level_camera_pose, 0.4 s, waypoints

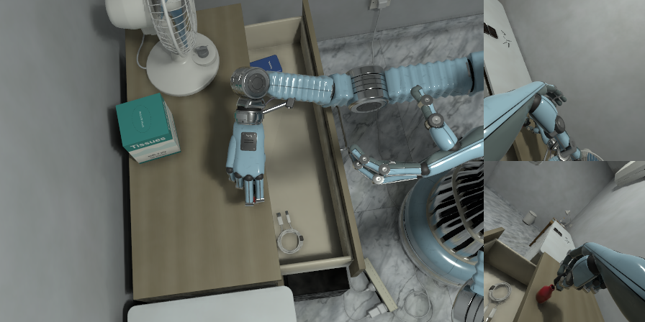R -85 995 307, -9 98 -16, -4 -16 -99, 14, tips 16 73 127, 25 103 127, 7 105 128, -9 64 57, -22 62 51. L 155 665 303, -66 -16 74, 75 -21 63, 108, tips 16 -23 126, 25 -155 127, 7 -155 127, -11 -156 122, -28 -156 103. Camera 1269, -11 93 35, 99 11 0
R479749327491598484496484401014t500500500i500500500m500500500r500500500l500500500 L539666326434484574575479563108t500500500i500500500m500500500r500500500l500500500

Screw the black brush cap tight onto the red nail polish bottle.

R479755327491598484496484401001t502516494i499490498m499490496
